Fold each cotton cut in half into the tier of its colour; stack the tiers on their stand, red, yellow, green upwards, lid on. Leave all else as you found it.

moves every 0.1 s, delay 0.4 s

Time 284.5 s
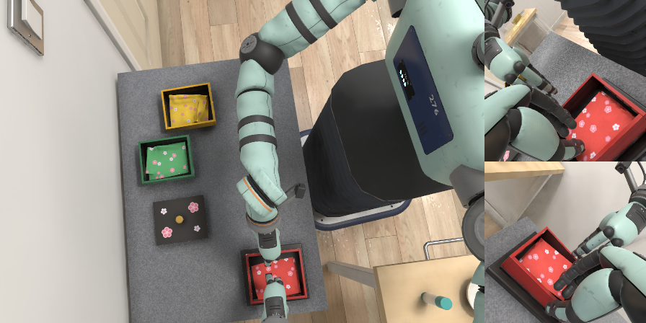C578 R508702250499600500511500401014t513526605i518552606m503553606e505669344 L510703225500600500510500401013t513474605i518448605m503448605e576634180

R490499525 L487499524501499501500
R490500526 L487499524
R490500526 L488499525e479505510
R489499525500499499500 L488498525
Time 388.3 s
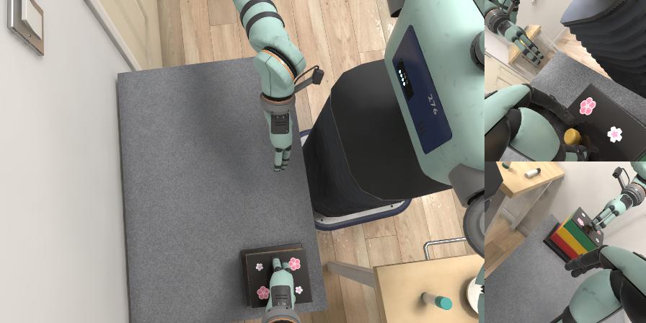C578 R514687301500600500502500400081t512490603i518589604m503589605e499661394 L514691232502600506505506400033t512483605i518438605m503438606e575624180

Lt501502500i500498500m500499500
Lt501503500m500498500
Li500498500
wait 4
L500497501
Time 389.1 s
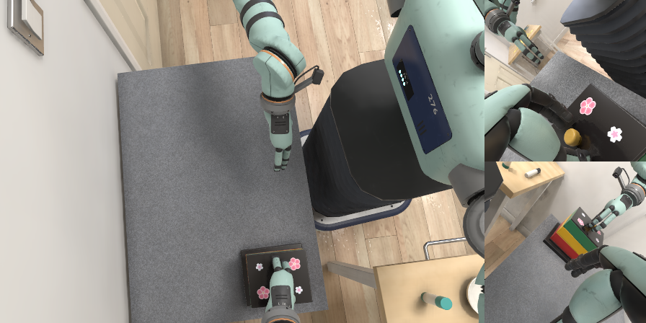C578 R514687301500600500502500400081t512490603i518589604m503589605e499661394 L514691232502600506505506400039t513487605i518435605m503435606e575624180

L500495501
L501490501
L502485501t500501500i500498500m501499500
L502481501
L502479501t500502500i500498500m500498500
L505479500t500504500i500496500m500496500
L508480498t500503500i500498500m500498500
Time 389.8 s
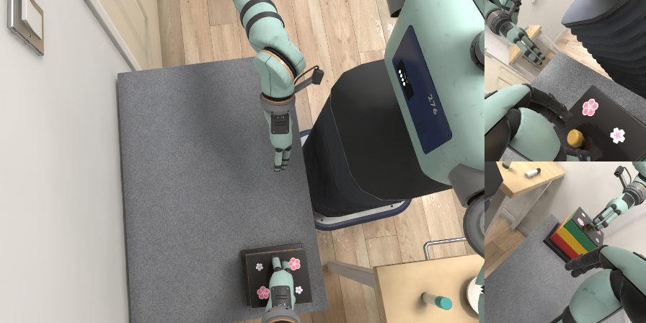C578 R514687301500600500502500400081t512490603i518589604m503589605e499661394 L514689232502600506505506400039t513487605i518435605m503435606e575623180

L510481498t500506500i500494500m500494500
L511482498499498499500t500502500i500498500m500498500
L512483498499495500500t500507500i500493500m500493500
L513483498499494500500t500503500i500497500m500497500
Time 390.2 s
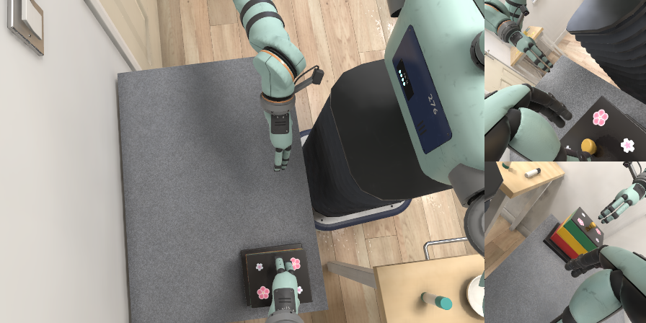C578 R514687301500600500502500400081t512490603i518589604m503589605e499661394 L515681231502600506505506400043t513489605i518433605m503433606e578619180

L514484497498494500500t500508500i500492500m500492500
L514486496498494500500t500504500i500497500m500496500
L515486496499493500500t500508500i500492500m500492500
L517486496499493500500t500504500i500496500m500496500
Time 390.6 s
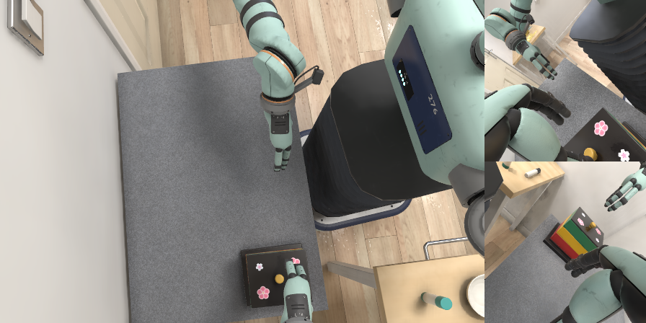C578 R514687301500600500502500400081t512490603i518589604m503589605e499661394 L520672230501600505510505401055t513494605i518426606m504427606e587612180

L517488497498494500500t500508499i500492499m500491499
L516490498499496500500t500505499i500496499m500495499
L511493498499497500500t500507498i500494498m500493499
L506496499i500496499m500496500
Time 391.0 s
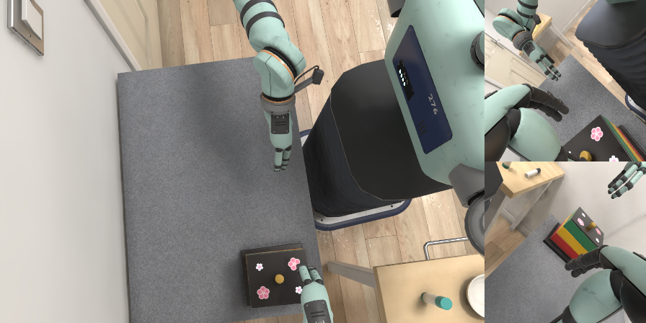C578 R514687301500600500502500400081t512490603i518589604m503589605e499661394 L525667228501600503519502402066t513500605i518421606m503421606e594606182

L503497500500499499500
hold
hold
hold
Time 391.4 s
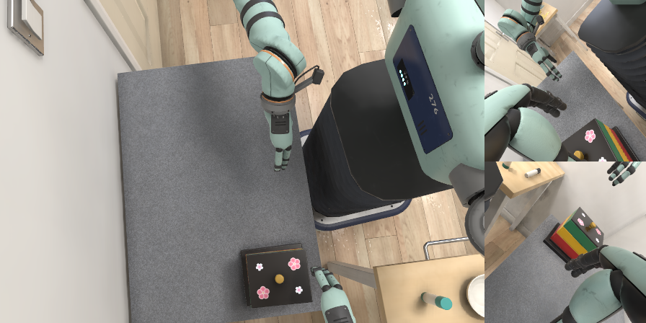C578 R514687301500600500502500400081t512490603i518589604m503589605e499661394 L532663226500600500526500403081t513508604i518414605m503413605e603601185

hold
hold
hold
hold
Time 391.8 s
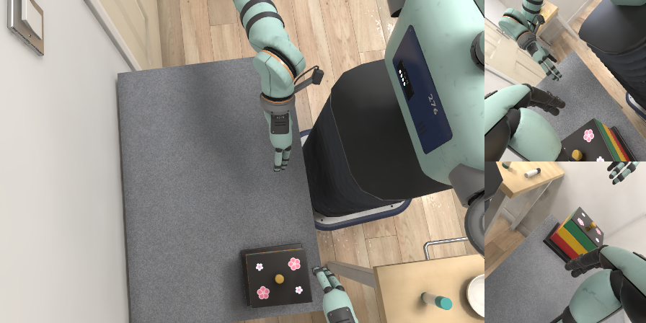C578 R514687301500600500502500400081t512490603i518589604m503589605e499661394 L532663226501600500527500404081t512511603i518411604m503410605e604600185

hold
hold
hold
hold
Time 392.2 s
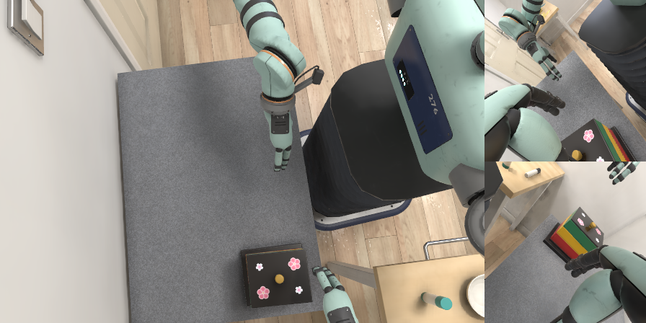C578 R514687301500600500502500400081t512490603i518589604m503589605e499661394 L532663226501600500527500404081t513511603i518411604m503410605e604600185

hold
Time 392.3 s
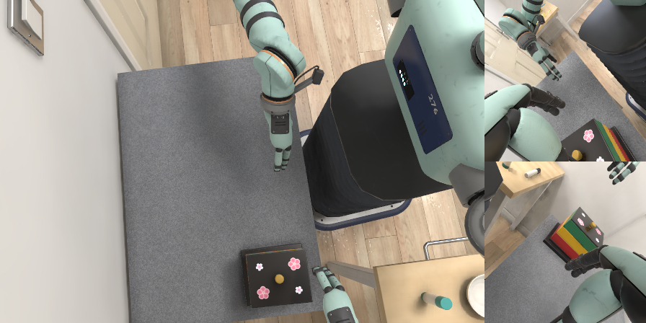C578 R514687301500600500502500400081t512490603i518589604m503589605e499661394 L532663226501600500527500404081t513511603i518411604m503410605e604600185

hold
hold
hold
hold
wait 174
done
